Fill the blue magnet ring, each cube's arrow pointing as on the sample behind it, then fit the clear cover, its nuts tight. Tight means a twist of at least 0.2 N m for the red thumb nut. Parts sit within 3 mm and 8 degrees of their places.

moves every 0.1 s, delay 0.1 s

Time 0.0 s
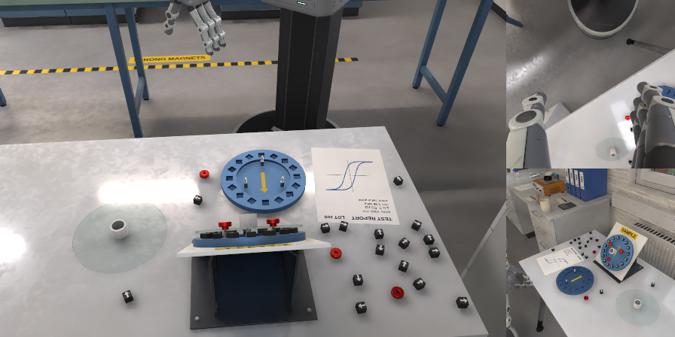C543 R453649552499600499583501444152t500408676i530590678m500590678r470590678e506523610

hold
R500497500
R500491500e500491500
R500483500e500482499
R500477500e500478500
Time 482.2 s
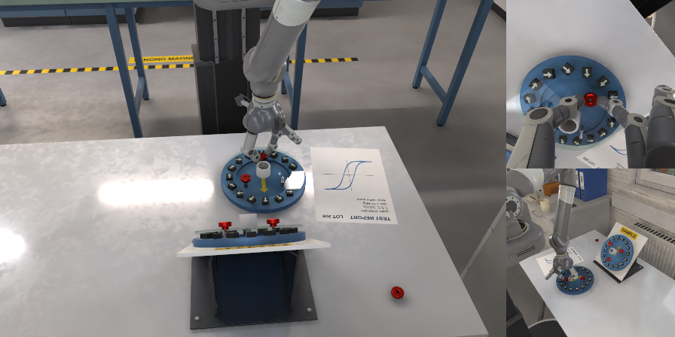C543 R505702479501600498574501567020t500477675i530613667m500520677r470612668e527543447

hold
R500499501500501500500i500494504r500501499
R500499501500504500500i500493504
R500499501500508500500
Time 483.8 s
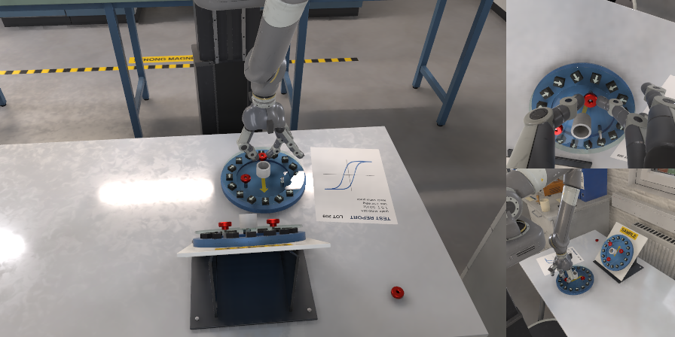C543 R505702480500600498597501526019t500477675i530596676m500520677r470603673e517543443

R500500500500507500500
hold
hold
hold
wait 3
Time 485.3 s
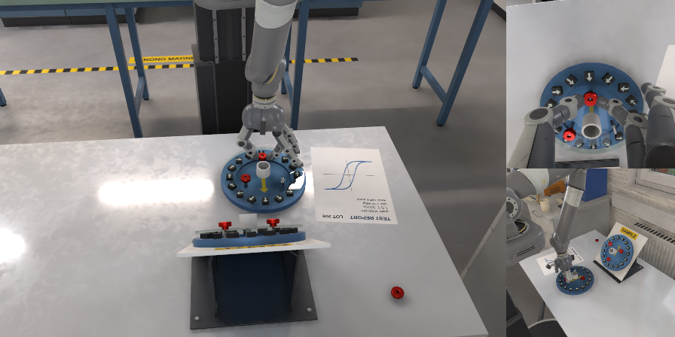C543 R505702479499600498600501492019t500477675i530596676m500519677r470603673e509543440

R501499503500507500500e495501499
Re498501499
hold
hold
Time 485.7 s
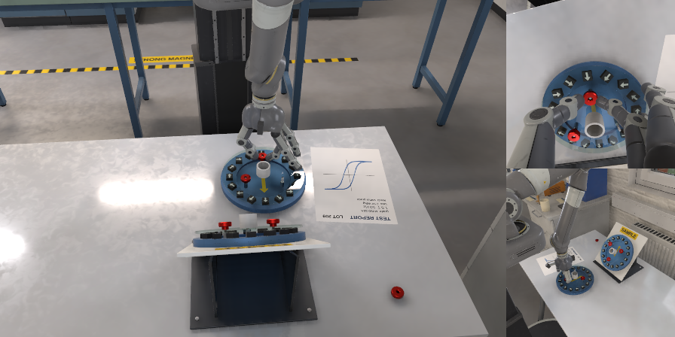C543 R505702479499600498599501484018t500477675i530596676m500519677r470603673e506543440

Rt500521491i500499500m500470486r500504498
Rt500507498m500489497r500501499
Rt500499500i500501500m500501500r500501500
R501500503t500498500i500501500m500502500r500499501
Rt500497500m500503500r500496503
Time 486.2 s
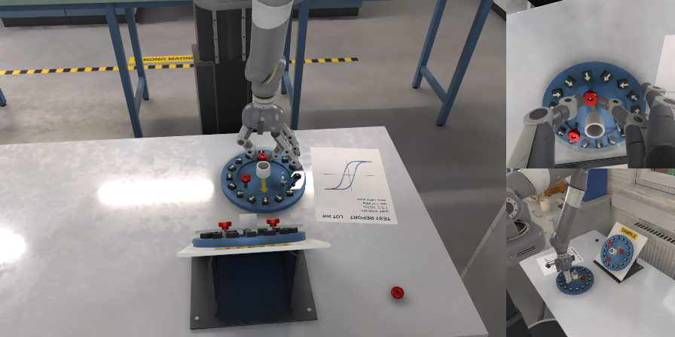C543 R505702479499600498599501483021t500476676i530595676m500520678r470604673e506543440

Rt500497500m500503500
Rt500497500i500503498m500504500r500502499
Rr500505497
Ri500512493r500513491
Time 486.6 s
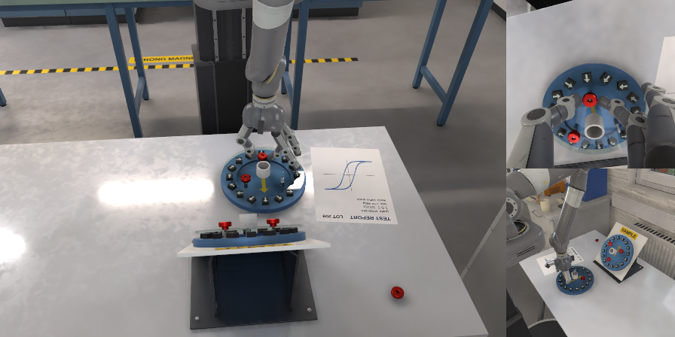C543 R506702480499600499599501483028t500472676i530596676m500524678r470600675e507544440

Ri500517490m500502500r500510493
R500500499500499500500i500516490r500514489
R501500498500489500500i500515489r500513491
R501500498500479500500i500511491
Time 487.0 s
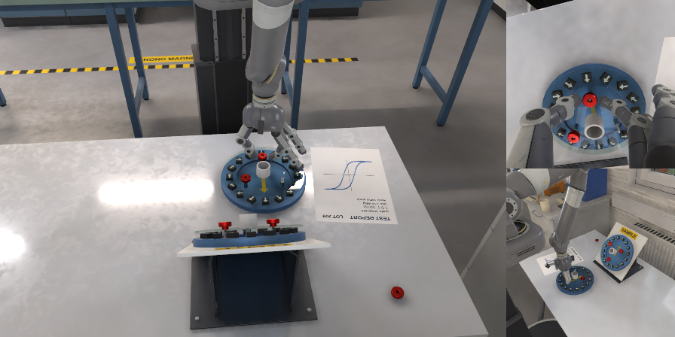C543 R506702480499600499599501484032t500471676i530612667m500526678r470608670e507543440

R501500497500474500500i500508493r500506495
R501500497500473500500i500505496r500508493
R501500497500474501500e521498508
R502499497500478501500e518498507
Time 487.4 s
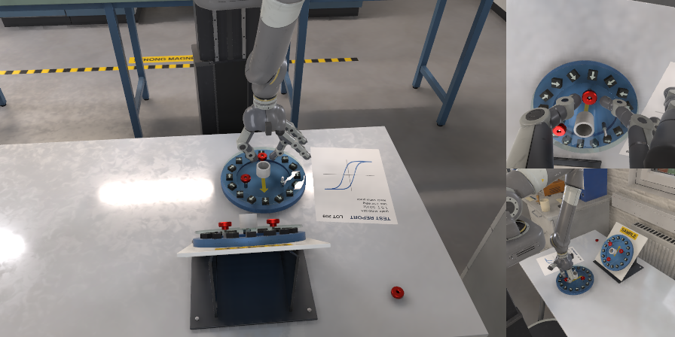C543 R506702478500600498598500520033t500471676i530623658m500527678r470619662e515542442

R502499498500487500500e512498505
Re505500502
hold
hold
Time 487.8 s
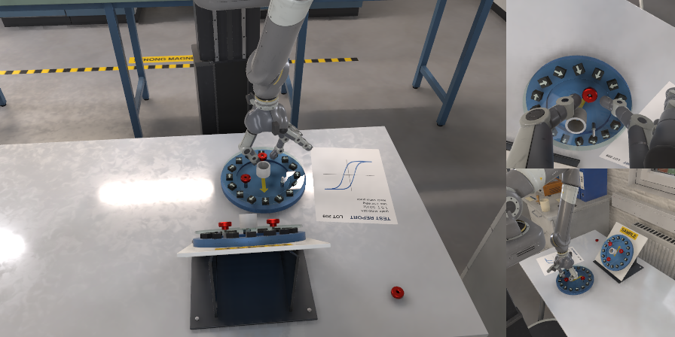C543 R506702477500600498591501541033t500471676i530625657m500527678r470624658e520542444

Ri500494505
Ri500485511
Ri500485511
Ri500485510
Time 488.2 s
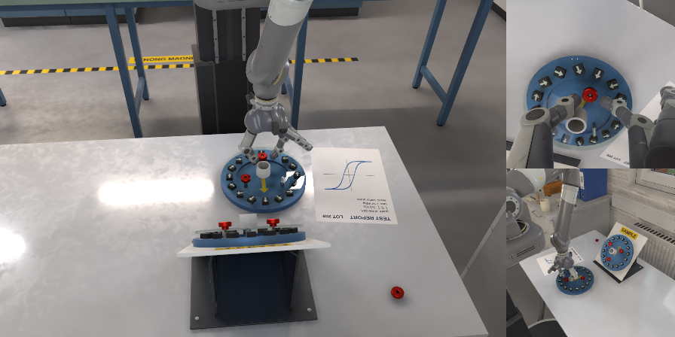C543 R506702477500600498591501541033t500471676i530616664m500527678r470624657e520542444

Ri500484509
Ri500484509
Ri500483508
Ri500483507
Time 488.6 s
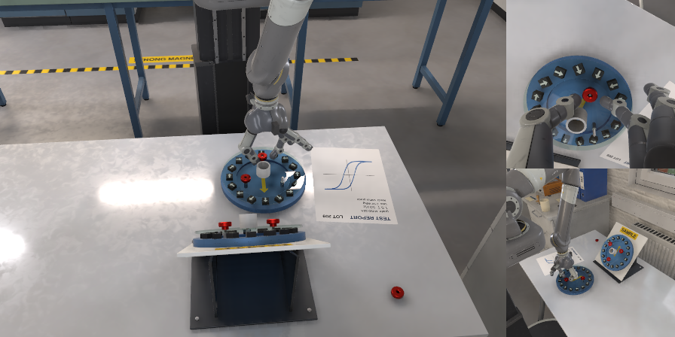C543 R506702477500600498591501541033t500471676i530597675m500527678r470624657e520542444

Ri500483506
Ri500482505
Ri500482505
Ri500482504
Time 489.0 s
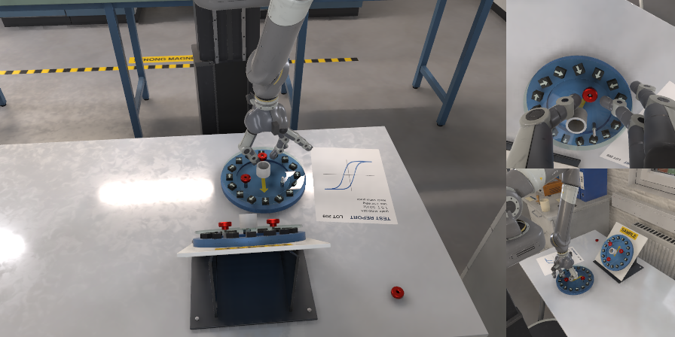C543 R506702477500600498591501541033t500471676i530576682m500527678r470624657e520542444

Ri500482503
R499498499i500482502
R499496498i500482502
R499495499i500482501
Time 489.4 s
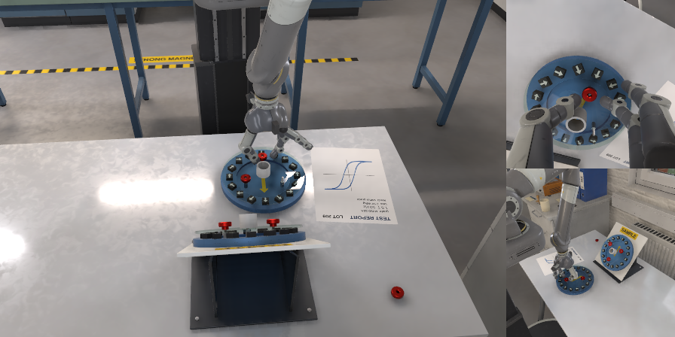C543 R506701477500600499591500541033t500471676i530562685m500527678r470624657e520541444

R499495499i500482501
hold
R500499500
hold
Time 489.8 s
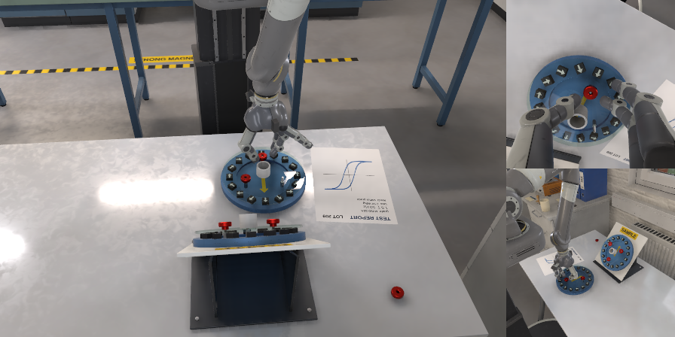C543 R506700477500600498591501541033t500471676i530545686m500527678r470624657e520539445

hold
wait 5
Ri500492498
Ri500487498
Ri500488498
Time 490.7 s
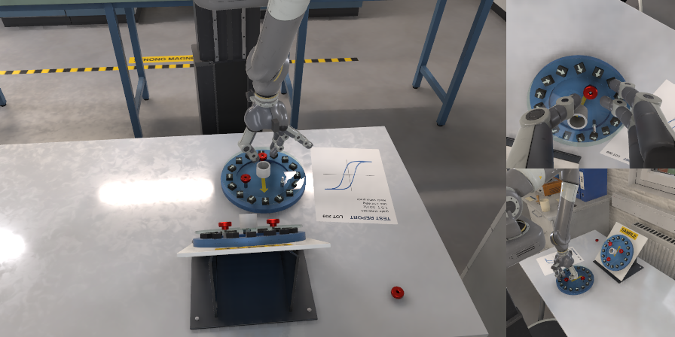C543 R506699477500600498591501541033t500471676i530541685m500527678r470624657e520539445

Ri500490498
Ri500493498
Ri500494498
Ri500495497
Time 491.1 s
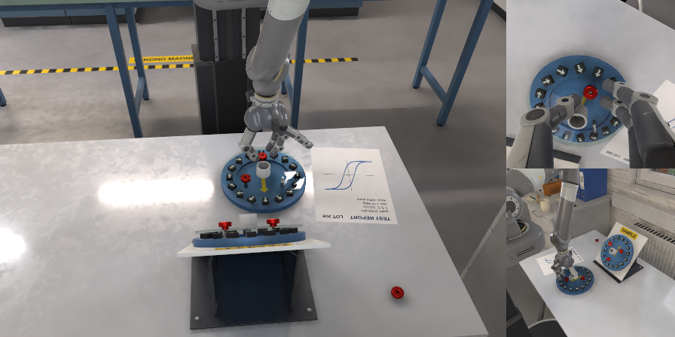C543 R506699477500600498591501541033t500471676i530529683m500527678r470624657e520539445

Ri500496497
Ri500496497
Ri500496497
Ri500497498
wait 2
R500502500
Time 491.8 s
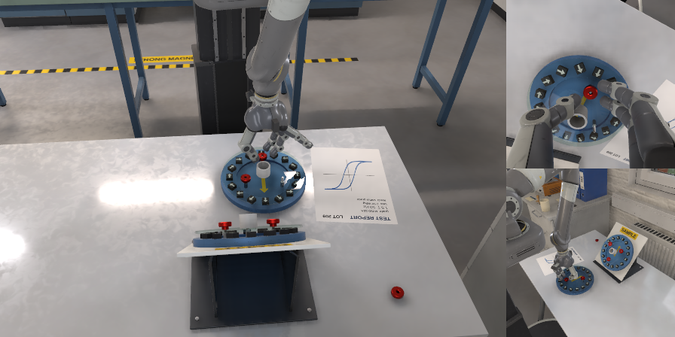C543 R506699477500600498591501541033t500471676i530521678m500527678r470624657e520539445

R500505501
R500506501
R500506501
hold
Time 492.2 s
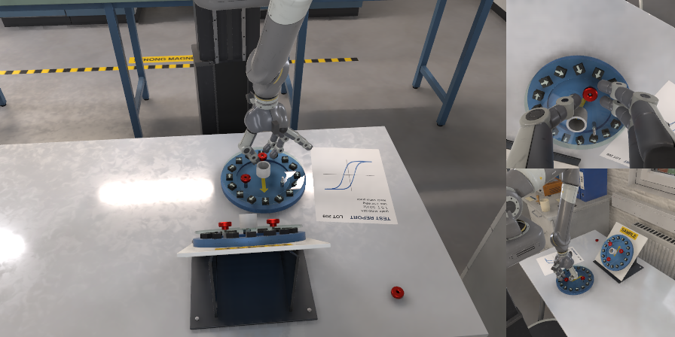C543 R506702477500600498591501541033t500471676i530521678m500527678r470624657e520541445

hold
hold
Rt500511500i500491500m500491501
Rt500507500i500484494m500485495
Rt500521495i500484494m500484495
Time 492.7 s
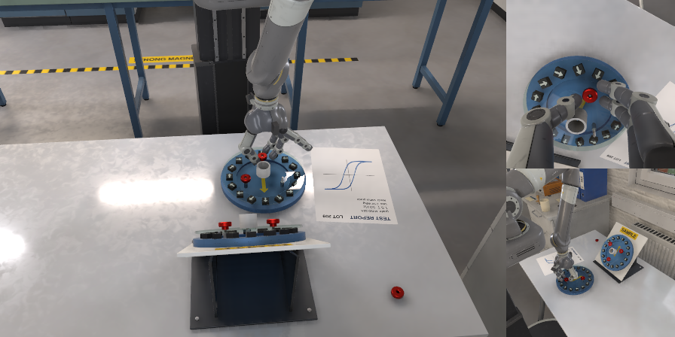C543 R506702477500600498591501541026t500475676i530517678m500523678r470624657e521542444

Rt500523492i500486493m500484494
Rt500523492i500485492m500485494
hold
R501500501m500484493
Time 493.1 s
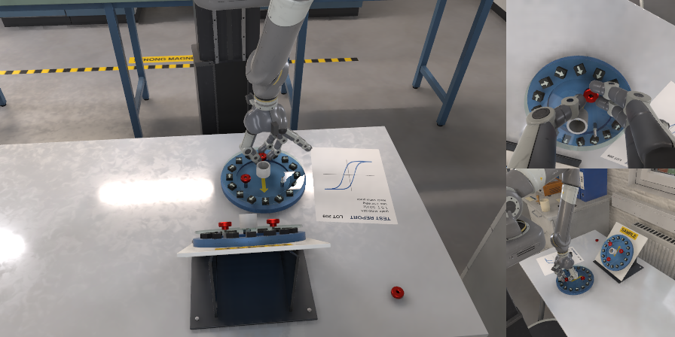C543 R506702477500600498591501540016t500480676i530504672m500519677r470624657e521542444

Rt500520492i500495498
Ri500497499
Ri500499500m500483493
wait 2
R501500500500503500500
R500500500500507500500
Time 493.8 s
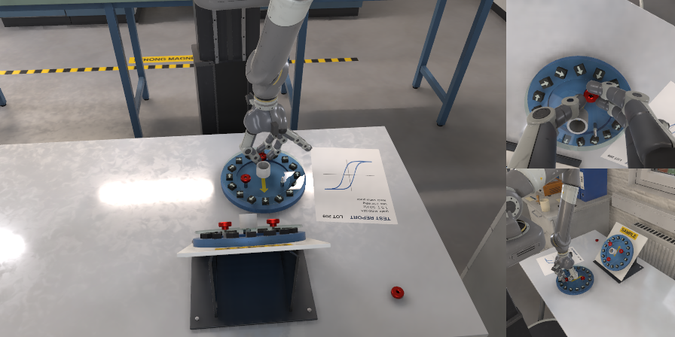C543 R506702477500600498591501540016t500480676i530502670m500519677r470624657e520542444

R500500500499509500500
R500499501499509500500
R501499501500509499500
R501499501500508499500
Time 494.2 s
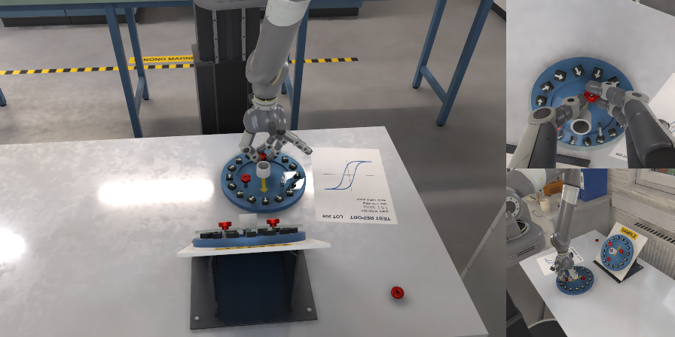C543 R505702477499600498596502529015t500481676i530501670m500519677r470624657e518542444

R501499501500505500500
hold
hold
Rt500490500i500515507m500507500
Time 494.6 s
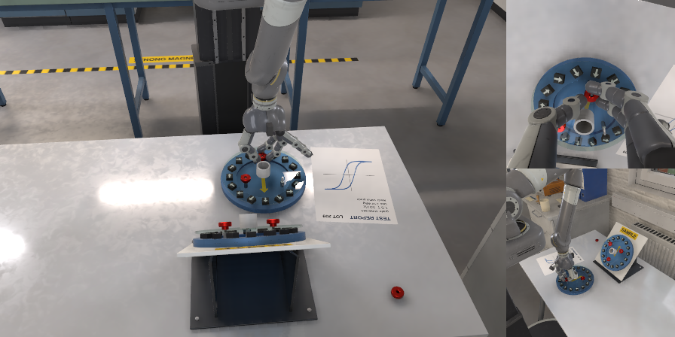C543 R505702477499600498598501521014t500482676i530500670m500519677r470624657e516542443

Rt500485499m500509499
Rt500487499
Rt500490499i500516506
R500501500t500501500i500515504m500499501
